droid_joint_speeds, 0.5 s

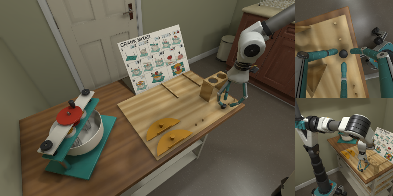R joints 53 118 -101 122 -100 44 83, 136 -504 53, 0 0 -100, -24 97 0, 37, tips 0 -25 200, 22 13 199, -22 13 199. Torso joints 491. Base. Camera 216 132 616, 35 -62 -70, -89 -45 -5

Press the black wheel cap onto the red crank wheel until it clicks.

[0.00, -0.06, -0.03, -0.04, -0.02, -0.03, 0.03, 0.78, 0.000, 0.000, 0.000, 0.000, 0.000, 0.000, 0.000, 0.000, 0.000, 0.000, 0.000, 0.000, 0.000]
